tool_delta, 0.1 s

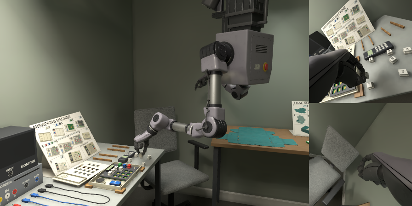R 402 175 1975, 0 100 0, -66 0 75, 0, tips 33 78 94, 26 110 121, 5 40 64, -11 37 59, -27 36 54. L -79 466 1274, -3 100 1, 99 3 -12, 2, tips 14 -35 125, 22 -59 126, 5 -44 68, -11 -40 60, -27 -39 54. Base. Camera 543, 0 14 99, 100 1 0

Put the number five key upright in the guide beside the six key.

R500500500500500500500t500500500i500500500m500500500r500500500l500500500 L454471500504501496498t502493498i499508498m500500499r500500499l500500500 B500500500
